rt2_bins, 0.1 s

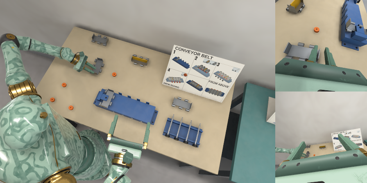R 419 -185 534, 69 72 -7, 72 -69 -2, 110. L 413 365 70, 52 -55 -65, -72 -69 0, 24. Base. Camera 357 -331 1219, 19 33 -93, 86 -51 0

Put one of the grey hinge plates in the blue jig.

0 128 128 128 128 128 128 0 128 128 119 128 128 128 200 128 128 128
